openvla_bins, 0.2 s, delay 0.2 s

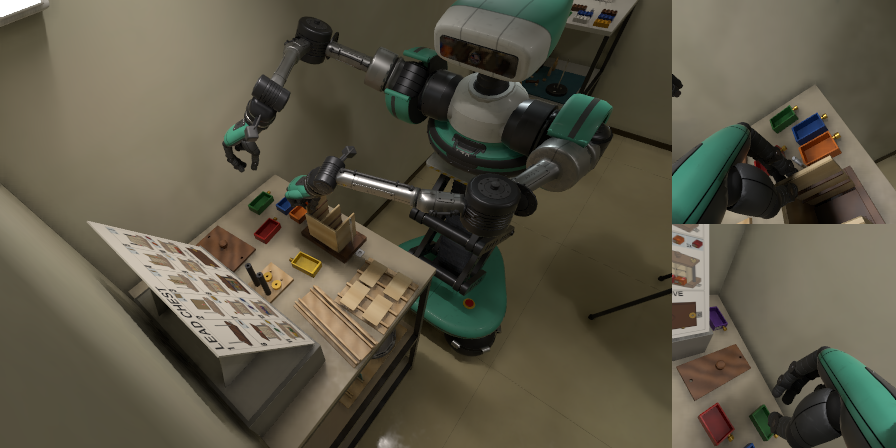R -223 -148 931, 9 62 78, -98 -8 17, 15, tips 15 32 124, 23 62 126, 7 62 125, -10 40 66, -21 39 59. L -72 -53 1009, 9 57 82, 81 44 -40, 1, tips 15 -38 125, 24 -53 126, 6 -55 125, -10 -43 56, -22 -42 51. Base. Camera 1672, -9 -62 -78

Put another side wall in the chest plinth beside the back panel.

128 128 128 128 128 128 40 128 128 128 128 128 128 128 128 128 128 128 128 128 128 128 128 128 128 128 128 128 1 128 128 128 128 128 128 128 128 128 128 128 128 128 128 128 128 128 128
